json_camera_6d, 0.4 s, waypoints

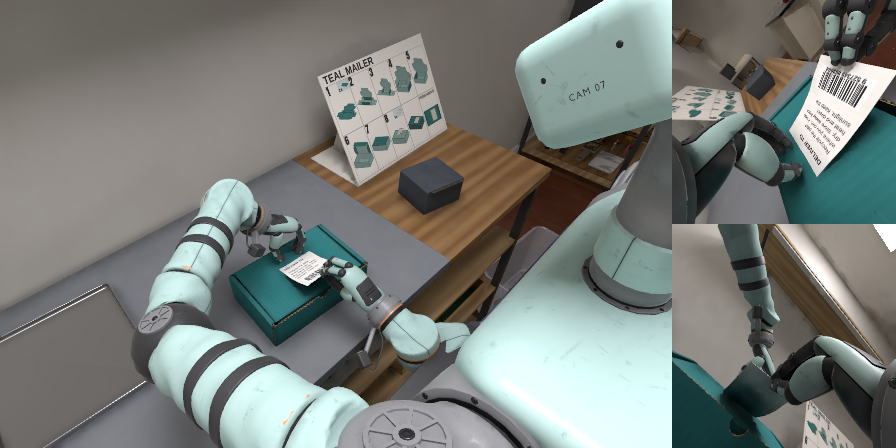R -19 88 779, -65 -17 74, -28 -85 -44, 0, tips 13 32 103, 17 40 103, 5 40 104. L -96 60 875, 2 74 68, -76 45 -47, 23, tips 13 -22 104, 18 -57 105, 3 -57 105. Base. Camera 1575, 0 -73 -68
{"right": {"position": [-0.019, 0.088, 0.779], "rotation": [-0.707, 0.494, -0.507, -0.281, -0.853, -0.440], "gripper": 0.000, "thumb": [0.013, 0.032, 0.103], "index": [0.017, 0.040, 0.103], "middle": [0.005, 0.040, 0.104]}, "left": {"position": [-0.096, 0.060, 0.875], "rotation": [0.649, 0.504, -0.570, -0.760, 0.454, -0.465], "gripper": 0.023, "thumb": [0.013, -0.022, 0.104], "index": [0.018, -0.057, 0.105], "middle": [0.003, -0.057, 0.105]}, "base": [0.000, 0.000, 0.000]}

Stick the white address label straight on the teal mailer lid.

{"right": {"position": [-0.020, 0.087, 0.779], "rotation": [-0.707, 0.494, -0.506, -0.281, -0.853, -0.440], "gripper": 0.000, "thumb": [0.015, 0.052, 0.094], "index": [0.016, 0.026, 0.097], "middle": [0.005, 0.033, 0.101]}, "left": {"position": [-0.097, 0.064, 0.877], "rotation": [0.650, 0.499, -0.573, -0.760, 0.449, -0.470], "gripper": 0.023, "thumb": [0.013, -0.021, 0.104], "index": [0.018, -0.058, 0.105], "middle": [0.003, -0.057, 0.106]}, "base": [0.000, 0.000, 0.000]}
